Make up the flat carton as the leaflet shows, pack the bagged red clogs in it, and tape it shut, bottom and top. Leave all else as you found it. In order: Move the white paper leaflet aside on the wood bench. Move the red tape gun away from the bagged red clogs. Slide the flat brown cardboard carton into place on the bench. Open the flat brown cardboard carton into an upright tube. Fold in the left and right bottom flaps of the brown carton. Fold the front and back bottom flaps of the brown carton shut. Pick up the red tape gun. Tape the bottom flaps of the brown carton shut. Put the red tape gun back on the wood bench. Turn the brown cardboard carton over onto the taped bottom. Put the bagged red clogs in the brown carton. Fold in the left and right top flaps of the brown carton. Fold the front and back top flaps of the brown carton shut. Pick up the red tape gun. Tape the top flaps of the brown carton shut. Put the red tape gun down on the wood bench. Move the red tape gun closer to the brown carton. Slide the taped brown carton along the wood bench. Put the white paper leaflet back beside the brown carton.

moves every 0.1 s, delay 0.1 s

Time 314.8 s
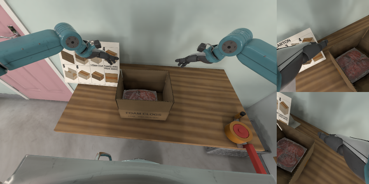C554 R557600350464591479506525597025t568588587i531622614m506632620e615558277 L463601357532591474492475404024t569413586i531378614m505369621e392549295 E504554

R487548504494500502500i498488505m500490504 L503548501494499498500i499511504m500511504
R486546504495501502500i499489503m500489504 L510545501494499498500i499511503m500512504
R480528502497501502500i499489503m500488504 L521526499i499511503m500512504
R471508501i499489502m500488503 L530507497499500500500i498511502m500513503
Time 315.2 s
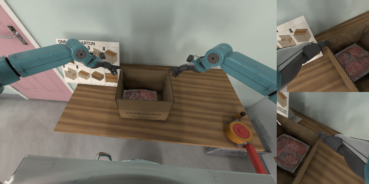C554 R552617351461588472505533594012t568588587i529608620m506620626e609565280 L464618357534588466492467406010t569413586i529393620m505383627e396555297 E504554

R463502501500500499500i498488502m500488503 L537502496500501502500i498511502m500512502
R458506501500499497500i499488501m500488502 L542507496500501502500i499511501m500512501
R455515502500497495500i501488501m500487502 L544515495501502504500i501512501m500513501
R458524502500496494500i502488501m500488501 L540524495501504506500i502512500m500513500e537508514
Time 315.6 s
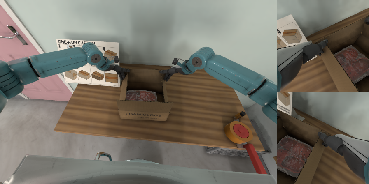C554 R538621352462588471507534594000t568588587i524596622m506605630e600568285 L478621356533588466493466406000t569413586i524405623m505399630e405558302 E504554

R466532500499495493500i500488500m501488500 L531531495500505508500i500512500m501513500e536509511
R476536499498495493500i499489499m502488500 L520535497500504508500i499511499m501513499e531512507
R487535500499497494500i499489498m501488499 L510536499500503506500i499511498m501513498
R494531501499498496500i499489498m501488498 L505531500500502504500i499510498m500513498
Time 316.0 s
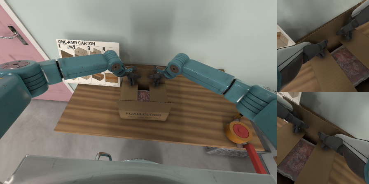C554 R525632353473591469506533594000t568588587i525581622m505586630e587572291 L490632355521592466492467406000t569413586i525420623m505416629e420562307 E504554

R499521501i499489497m500489497 L501521500i499510497m500513497
Ri499489497m500489496 Li498510497m500510497
Ri499490496m499489496 Li499510496
Rt500501499i499497500m499497499 Li500502500
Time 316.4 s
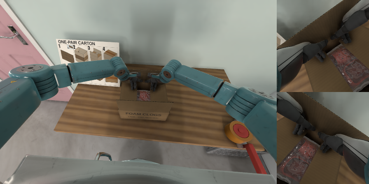C554 R523640353477592469505533594000t568587587i524567619m506569626e582574292 L492639355518593467491468406000t569413586i524433619m506436624e424565307 E504554

Rt498502499i499495498m500493498 Lt498498500i500504499m499504499
Rt497503499i499493498m500492497 Lt495496499i499505498m499504499
R502501499t497502499i499493497 L496503497t494496499i499505498m499502500
R503493498500500499500t497502499m500497499e507494501 L495485496500504501500t497498499i502485505m500479508
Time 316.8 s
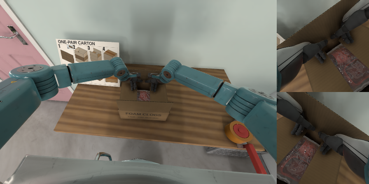C554 R523640353477592469505533594000t567589586i523560617m506559623e582575291 L492639355518593467491468406000t567411586i523439617m505443621e424565307 E504554

R504483496502500499500i500500499m500502501e513491500 L495463495503508501500t502501500i508442501m500432504
R505478495503500500500t497502499i500502500m500504502e515491499 L496451495505512501500t505503500i511421483m501409484
R506478495502500500500t497502499i500502501m500505502 L498453494506514501500t505503500i509434472m501420468
R505477495502500500500i500502501 L501464496506516501500t503502501m500454465
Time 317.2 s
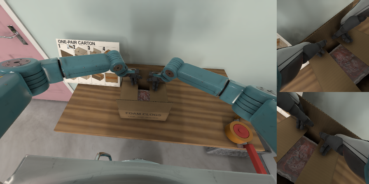C554 R525634352477593471506531595000t564591585i522557615m505557621e587572291 L491627353513594469482472406007t566410585i530390620m505386628e419559307 E504554

R504476495502500500500t499500500 L504476497506517501500i501488486m500474465
R504477494502500500500t501499500 L505484498506517501500m500487479
R504477493503499500500t503498501i500501500m500501501 L506487498506517501500
R503477491504499499500 L506490498506518501500m500499498e499492501
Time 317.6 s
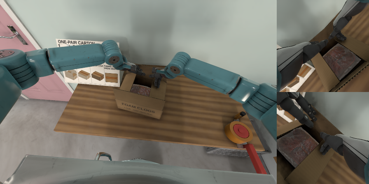C554 R527624349478594474506528596000t562592585i522558616m505560623e592569290 L492616352505597476460480411051t569412586i534357598m505336586e415554308 E504554

R502478490504499499500t503498501 L507492498506518501500m500504508e499492501
R502479489504498498500t502498501 L507494497506517501500m500508514
R502480488505497498500t502499501 L507496496506517500500m500508513
R501479487505496498500t502499501 L506496498506518500500
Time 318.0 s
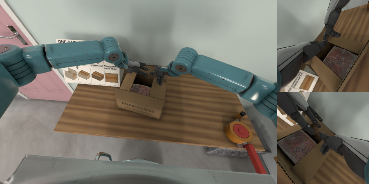C554 R528615345480596480504521598000t565590586i522559616m505561624e597565289 L494612351499599484438487422050t569412586i534357597m506338589e415551308 E504554

R500480485505496497500m500501500 L506496498506517501500
R499483483506496497500 L507496498506517501500
R498486481505497497500t501499500e508492498 L507496498506517500500m500500501
R497489479504497497500 L507497498506517500500
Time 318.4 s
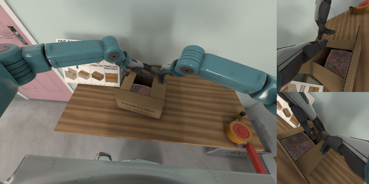C554 R528607339484598488499512599000t567589587i522559616m505561624e601563287 L497611350495600494420493440047t569412586i534357597m506343597e415550308 E504554

R496492479504497496500 L507497499506517500500
R496496477504497496500 L507498499505518500500
R495497476503497497500 L507499500505518500500
R494499476502497497500 L509500501505518500500
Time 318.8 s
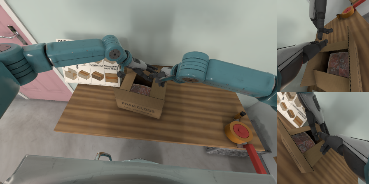C554 R527603330490599494496506600000t568588587i522559616m506562624e603561287 L500609350495600504408497462047t569412586i534357597m506343597e416551309 E504554

R493500477502497496500 L510500501505517500500e509500503
R493501477502498496500 L511503502505517500500e511502503
R494501477502498497500 L511506505505518499500e513506502
R494502477502497497500 L511513506504517499500
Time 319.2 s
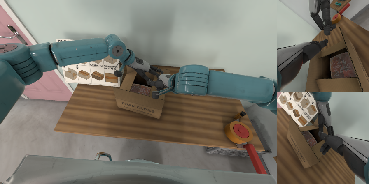C554 R524603320495600497492502600000t568588587i522559616m506562624e601563287 L504609351497599513401499487047t569412586i534357597m506343598e420551310 E504554

R494504479502497497500 L510521506503515499500
R494511483503499497500 L507528506502510500500
R495517488503499498500 L502531506
R495521492503499500500 L500534506
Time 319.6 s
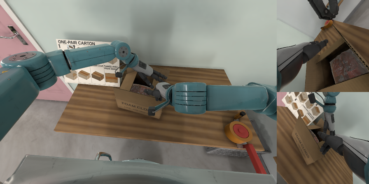C554 R522605312499600501489499599000t568588587i522559616m506562624e598566288 L509618354502598517400500508047t569412586i534357597m506343598e427558310 E504554

R496523495503500501500e498512496 L500535507
R496524496503500500500e497511496 L501534507
R496523497503500500500e496511496 L500531506
R497514498e498508496 L499520503t500501501
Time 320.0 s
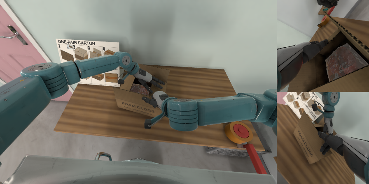C554 R520614309499600506489494599000t568588587i522559616m506562624e597571286 L509632356502599517400500509047t569412586i534357597m506343598e433566308 E504554

hold
hold
Lt499501501
L500501501
R500501500
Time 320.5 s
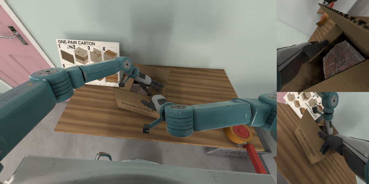C554 R519618309499600507488493599000t568588587i522559616m506562624e596573285 L509637357502598517400500509048t569412586i534357597m506343598e435569307 E504554

hold
R500500501
R501498509502500500500
R501496521505500501500
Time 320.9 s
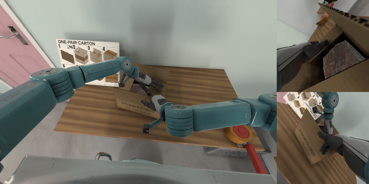C554 R519618309499600507488493599000t568588587i522559616m506562624e596573285 L509637357502598517400500509048t569413586i534357597m506343598e435569307 E504554

R501499529507500501500
R502503534507500501500e502495502
R502508535506500501500e501496502
R502511534505500501500e499499501
